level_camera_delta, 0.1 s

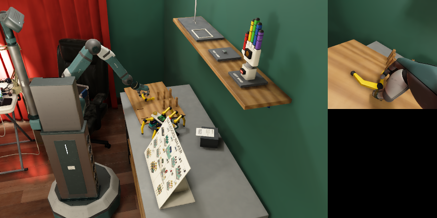R -149 1202 1868, 0 97 25, 98 -5 20, 21, tips 15 21 124, 15 72 126, 6 43 74. Base. Camera 1258, 0 58 81, 100 0 0

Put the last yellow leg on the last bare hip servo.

R498500509492489499501t500500500i499501500m500500500 B500500500
